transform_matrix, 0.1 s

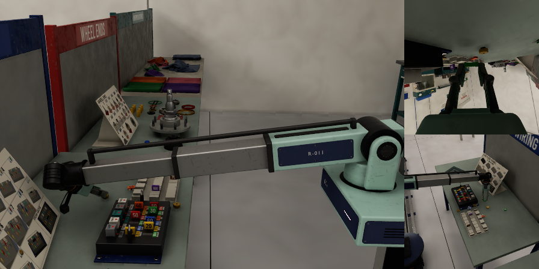R 929 -182 915, -40 -70 -59, 83 -55 10, 28. Base. Camera 556 1092 1578, 0 -95 -32, -100 -1 2
matrix: 0.393 0.828 -0.399 0.929 0.448 -0.552 -0.704 -0.182 -0.803 0.098 -0.588 0.915; gripper: 0.028
base: 0.000 0.000 0.000

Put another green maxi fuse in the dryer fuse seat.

matrix: 0.797 0.523 -0.301 0.899 0.189 -0.690 -0.699 -0.147 -0.573 0.500 -0.649 0.952; gripper: 0.016
